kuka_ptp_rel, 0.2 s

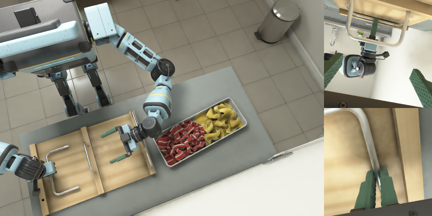R joints 128 30 -111 82 -77 77 -132, 579 -183 36, 0 0 -100, 2 -100 0, 9. L joints 90 42 -56 85 134 -58 115, 583 110 158, 6 -97 -24, 100 6 0, 108. Torso joints 411. Base. Camera 840 216 1205, -32 15 -94, 34 94 4

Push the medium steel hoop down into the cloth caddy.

R: PTP_REL {A1 0.76, A2 0.11, A3 0.82, A4 -0.56, A5 1.21, A6 1.39, A7 0.73}
R: GRIP(0.4)
L: PTP_REL {A1 0.01, A2 -0.05, A3 -0.01, A4 -0.10, A5 0.00, A6 -0.04, A7 -0.03}
